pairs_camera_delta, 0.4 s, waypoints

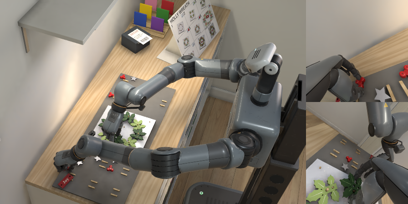R -168 158 1779, -7 67 73, -49 62 -61, 23, tips 16 18 123, 26 70 124, 6 45 63, -13 42 57. L -357 271 1705, -7 68 73, 100 9 1, 7, tips 16 -30 123, 25 -63 125, 6 -45 64, -14 -43 57. Base. Camera 1486, 7 -68 -73

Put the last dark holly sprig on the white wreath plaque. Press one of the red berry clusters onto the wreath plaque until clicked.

R: position x=-1 y=+5 z=+6 grip=-15 thumb thumb_x=+2 thumb_y=+12 thumb_z=-2 index index_x=-1 index_y=-11 index_z=-3 middle middle_x=+0 middle_y=+0 middle_z=+0 ring ring_x=+0 ring_y=+0 ring_z=+0 | L: position x=+0 y=+0 z=+0 grip=-7 thumb thumb_x=+2 thumb_y=-11 thumb_z=-3 index index_x=-1 index_y=+12 index_z=-4 middle middle_x=+0 middle_y=+0 middle_z=+0 ring ring_x=+0 ring_y=+0 ring_z=+0 | base forward=+0 left=+0 turn_left=+0.0
